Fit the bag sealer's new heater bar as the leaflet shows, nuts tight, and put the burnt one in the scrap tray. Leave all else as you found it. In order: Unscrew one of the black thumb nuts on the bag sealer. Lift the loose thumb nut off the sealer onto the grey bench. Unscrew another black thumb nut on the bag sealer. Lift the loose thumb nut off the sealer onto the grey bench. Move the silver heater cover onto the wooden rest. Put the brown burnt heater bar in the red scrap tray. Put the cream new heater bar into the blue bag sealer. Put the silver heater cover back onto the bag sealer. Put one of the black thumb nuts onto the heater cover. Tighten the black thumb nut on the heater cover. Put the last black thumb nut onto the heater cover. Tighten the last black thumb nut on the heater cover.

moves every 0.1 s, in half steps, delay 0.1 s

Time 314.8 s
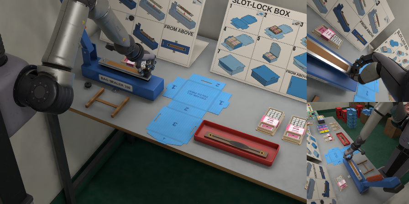C541 R484787615500600500569500572018t512524604i520554605m504554605r492536546e444681565

Rt501508498i499496499m500496499
Rt499500500i501500500m500501500
Rt499498500i501501500m500502500
Rt499497500i500503500m500503500
Rt500496500i500504500m500504500
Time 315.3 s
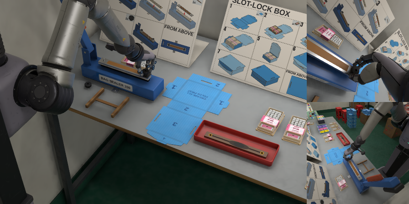C541 R484787615500600500569500572022t511521605i521555605m504556606r492536546e444681565

Rt500493500i500507500m500507500r500499503
Rt501495500i500506500m501506500r500498505
Ri499504500r500498507
Rm501501500
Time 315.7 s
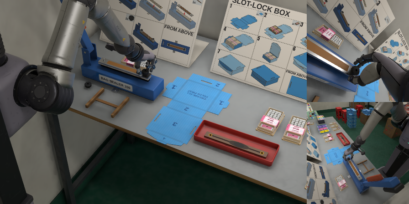C541 R484787615500600500569500572034t512516605i521562605m505563606r492534550e444681565

R498498499500498500500r500500504
R500498500500478500500
R500498500500452500500
R500498500500426500500
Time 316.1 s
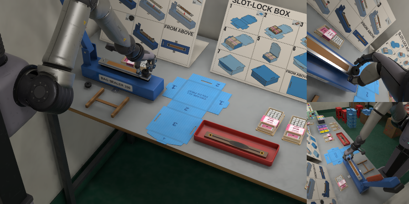C541 R484787616500600499565500576035t512515605i520563605m505563606r492534555e445681564

R500498500502408501500
R500498500502396501500
R500498500502386501500
R500498500502378501500e640612385
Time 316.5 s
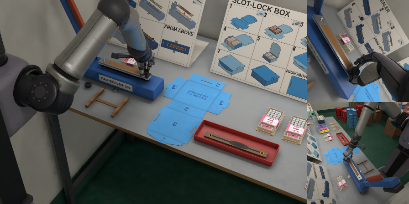C541 R483787616500600499518501598035t512515605i520563605m505563606r492534555e468684550

R505496498501374498500
R508496497503370499500
R506496496502368501500
R502498496501366503500
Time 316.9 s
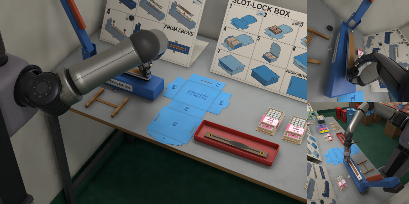C541 R484787616501600499449501586035t512515605i520563605m505563606r492534555e488702535

R499498497501366503500
R496498500499370502500
R494498499500374500500
R494498499500380500500
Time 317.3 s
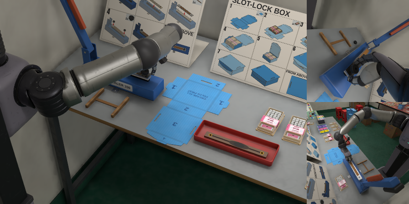C541 R485787615500600500404500527035t512515605i520563605m505563606r492534555e487716545

R495498497500388500500
R495498497498398499500
R494498499498410499500
R494498499498434499500
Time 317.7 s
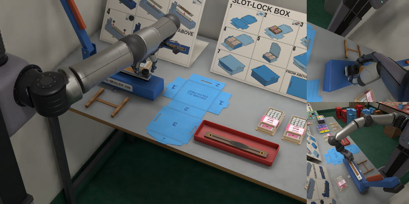C541 R485787615500600501406500465035t512515605i520563605m505563606r492534555e477723561

R496496500
hold
R498498499
hold
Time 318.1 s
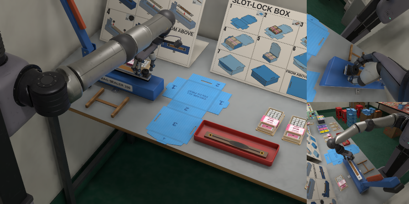C541 R484787615500600500416500445035t512515605i520563605m505563606r492534555e470727567

hold
hold
Rt501503500i500497500m500497500
Rt501511500i500489500m500488500
Rt501505499i500498499m500497499
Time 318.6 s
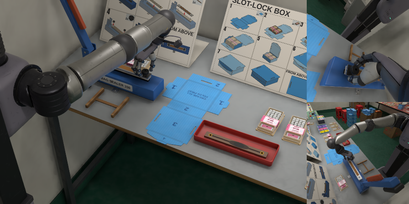C541 R484787615500600500416500445033t512516605i520562605m505562606r492534555e469728567

Rt500501500i500498500m500498500
Rt500501500i500498500m500498499
Rt501510498i499492499m500492498r500500499
Rt501519494i499489497m500489496r500500497
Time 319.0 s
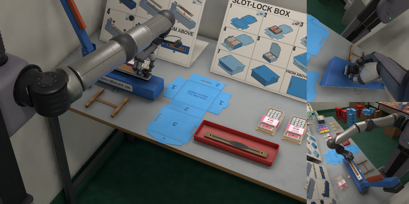C541 R484787615500600500416500445023t513521604i520557606m505557605r492534555e469728567

Rt502522492i499488496m499488495
Rm499489496
Rt501520493r500500498
Rr500500498
R498496499500518500500r500500498
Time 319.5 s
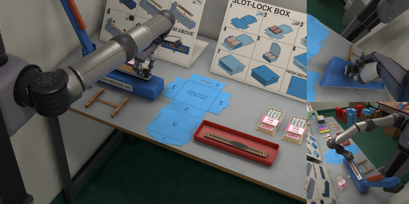C541 R484787615500600500416500445018t513524604i521555605m505554605r492534551e469728567

R498498499500542500500
R498498499500566500500r500500498
R498496499500580500500
R498496499500592500500
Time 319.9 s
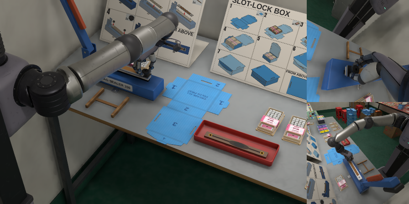C541 R484787615500600500406500467018t512524604i521555605m505554605r492534549e474725564

R497496501502600501500t503520493r500501499
R497496501502608501500
R497498501502612501500e552458401
R497498501500616500500
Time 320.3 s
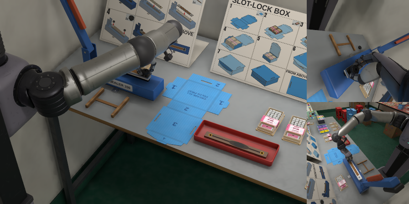C541 R484787615500600500405500531018t512524604i521555605m505554605r492535548e486716546

R497498501500618500500t504520493i497489497r500501499
R497498501502620501500
R495498502502622501500
R495498502502620501500
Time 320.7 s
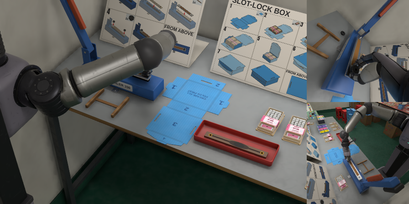C541 R484787615500600499438501579018t513524604i520555605m505554605r492536547e489709536

R492498503500618500500
R495498502500614500500
R497498501501610498500
R498498499501606498500
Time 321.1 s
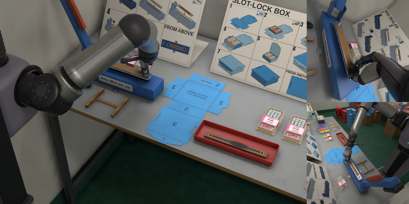C541 R484787615499600500501500600018t511523604i519553605m504553605r492536547e481692539

R498498499499600497500
R498498499499590497500
R497498501499580497500
R497498501499556497500
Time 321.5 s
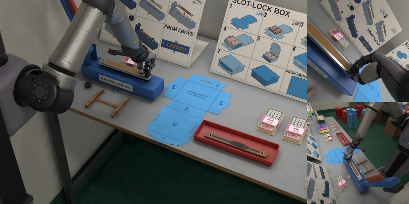C541 R484787615499600500554500584018t512523604i520554605m504554605r492536547e458681557

R497498501501532498500
hold
R497498501
hold
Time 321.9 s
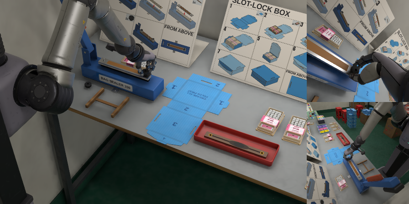C541 R484787615500600501569500572018t512523604i520554605m504553605r492536547e444681565

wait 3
R496498503
hold
hold
Rt502513496i499494498m500494498
Rt500502500i500499500m500499500
Rt500499500i500501500m500501500
Rt501498500i500503500m500503500
Rt501497500i500504500m500504500
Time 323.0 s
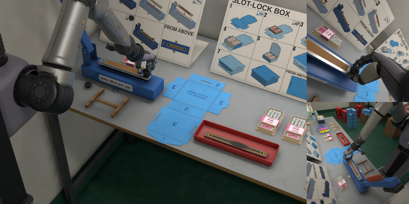C541 R484787615500600500569500572021t512521605i520555605m504554605r492536547e444682565

Rt501495500i500507500m500507500r500499501
Rt500495500i500506500m500507500r500499504
Rm501505500r500498505
Rt500499500i500502500m501502500r500499505
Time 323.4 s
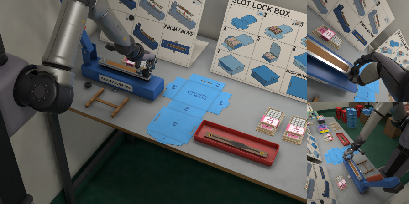C541 R484787616500600500569500572032t512517604i520561605m504561605r492535548e444682565

Rr500499504
R498498499500490500500r500500503
R498498499500466500500r500500502
R498498499500440500500
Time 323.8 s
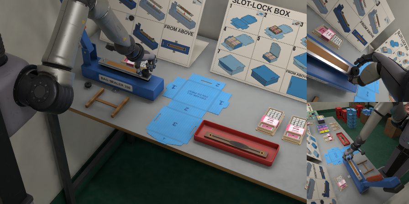C541 R484787616500600500568500573035t512516604i520563605m505563605r492534554e444682565

R501500498500416500500
R500498500500402500500
R497498501500390500500
R499498502500382500500
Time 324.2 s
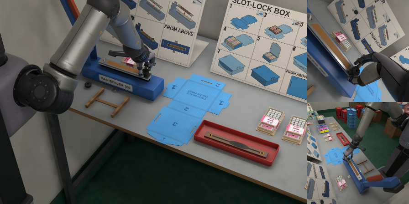C541 R484787616500600499534501594035t512516604i520563605m505563605r492534555e464683553

R502498501500376500500e633634389
R510496498503372499500
R511496496503368499500
R506496496502366501500
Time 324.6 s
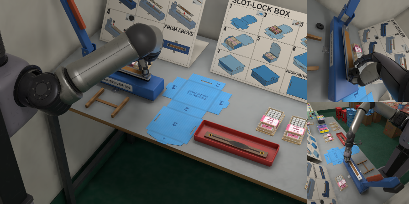C541 R483787616500600499466501594035t512516604i520563605m505563605r492534555e487701535

R502498496501366503500
R496498498501368503500
R495498497501372503500
R494498499499376502500
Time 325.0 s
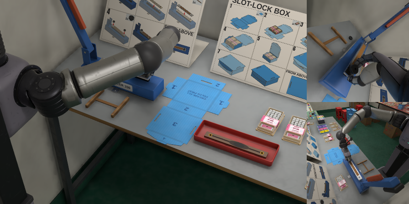C541 R485787616501600500410501544035t512516604i520563605m505563605r492534555e488716542

R494498499500384500500
R494498499498392499500
R496498500498404499500
R496496498498420499500
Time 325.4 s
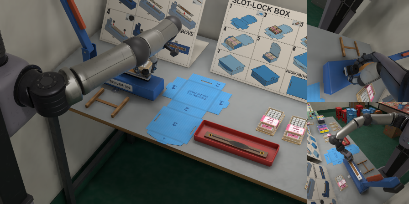C541 R485787616500600501402500478035t512516604i520563605m505563605r492534555e478724559

R496496500498450499500
hold
R496498498
hold
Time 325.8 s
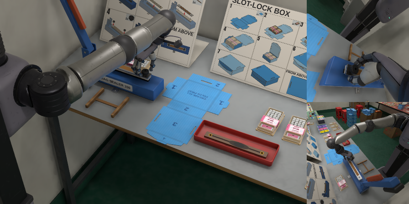C541 R484787616499600500416499446035t512516604i520563605m505563605r492534555e469729568

hold
hold
Rt500503500i500497500m500497500
Rt500511500i500489500m500489500
Rt500504500i500498500m500498500
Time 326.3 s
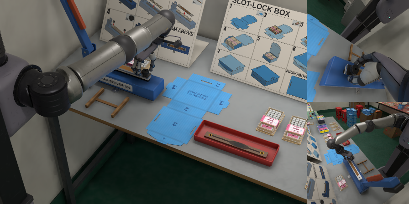C541 R484787615500600500416500446034t512516604i520562605m505563605r492534555e469729568

Rt500501500i500498500m500498500
Rt500500499i500498500m500496500
Rt501509498i500492499m500493498r500500499
Rt502518495i499489497m500490496r500500498
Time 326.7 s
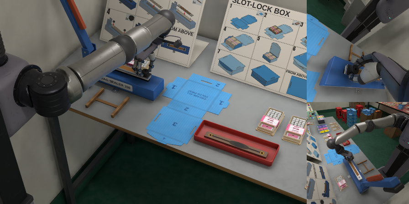C541 R484787615500600500416500446024t512521604i520558606m505557606r492534555e469729568

Rt502522493i498487496m499489495
Rm499490496r500500498
Rr500500498
Ri499487496r500500498
R498498499500518500500r500500498
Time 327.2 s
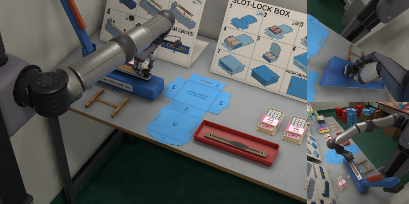C541 R484787616500600500416500446018t512524604i520556606m504554605r492534552e469729568

R500498500500540500500
R501498498500566500500r500500498
R499498497501580498500
R499498497501592498500
